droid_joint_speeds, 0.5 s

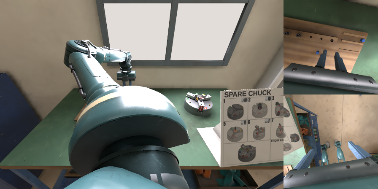R joints 107 18 -73 76 -79 115 -117, 475 -74 332, 0 0 -100, 0 -100 0, 110. L joints 64 123 -90 72 112 -73 21, 70 746 99, 1 0 -100, 97 -25 1, 26. Torso joints 362. Base. Head 80 34. Camera 45 87 489, 15 82 -56, 98 -18 0

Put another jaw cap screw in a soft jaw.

[0.00, 0.00, 0.00, 0.00, 0.00, 0.00, 0.00, 0.00, 0.33, -0.11, -0.45, -0.84, 0.14, -0.08, -0.68, 0.77, 0.000, 0.000, 0.000, 0.000, 0.00, 0.00]
